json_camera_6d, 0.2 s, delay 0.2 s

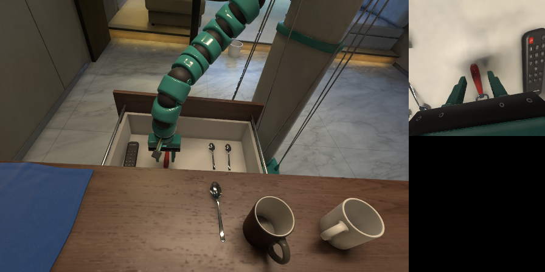R -152 87 798, -12 67 73, -99 -4 -13, 48. Camera 704, 12 -67 -73
{"arm": {"position": [-0.152, 0.087, 0.798], "rotation": [0.057, 0.742, -0.667, -0.991, -0.040, -0.129], "gripper": 0.048}}

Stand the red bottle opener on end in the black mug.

{"arm": {"position": [-0.155, 0.107, 0.819], "rotation": [0.046, 0.737, -0.675, -0.991, -0.052, -0.125], "gripper": 0.042}}
